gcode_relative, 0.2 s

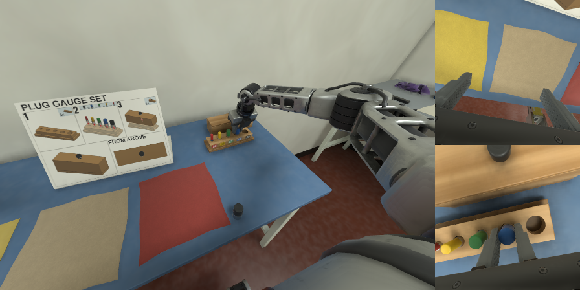R 603 -304 921, 29 1 -96, 3 -100 0, 23. L 396 404 1088, 0 0 -100, 0 -100 0, 110. Base. Head -20 43. Camera 118 -28 1336, 69 -25 -68, -34 -94 0

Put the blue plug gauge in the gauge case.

T1 G91 G1 X-0.4 Y-0.9 Z0.0 A0.0 B0.0 C0.0 S38.1
